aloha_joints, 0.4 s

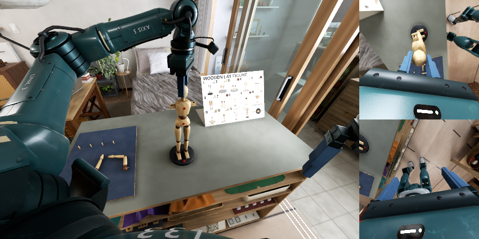R joints 94 37 -60 121 -69 116 -90, 326 -133 363, 0 0 -100, 0 -100 0, 110. L joints 111 49 -92 91 -76 103 -31, 480 260 352, 1 -1 -100, -96 -26 0, 33. Torso joints 491. Base. Head 31 38. Camera 103 44 571, 67 41 -62, 52 -86 0
[1.940, 0.848, -1.605, 1.584, -1.318, 1.797, -0.541, 0.30, 1.641, 0.641, -1.042, 2.110, -1.201, 2.018, -1.571, 1.00, 0.491, 0.000, 0.000, 0.000, 0.545, 0.671]

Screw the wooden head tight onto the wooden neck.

[1.904, 0.850, -1.556, 1.590, -1.345, 1.818, -1.423, 0.00, 1.644, 0.639, -1.041, 2.107, -1.199, 2.020, -1.571, 1.00, 0.490, 0.000, 0.000, 0.000, 0.544, 0.671]
